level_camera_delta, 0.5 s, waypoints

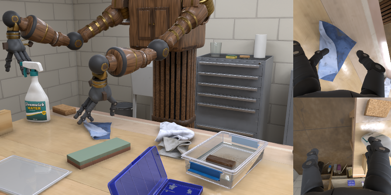R -616 222 1420, 0 100 0, 86 0 -51, 126, tips 0 -75 145, 23 74 147, 0 74 147, -23 74 147. L -193 385 1206, -4 96 27, 87 -10 48, 74, tips 0 49 145, 23 -102 130, 0 -43 147, -23 -102 129. Camera 436, 0 25 97, 100 1 0

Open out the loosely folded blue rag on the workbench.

R500500500500500500500 L500503492497463498499t500498500i500500500m500499500r500500500
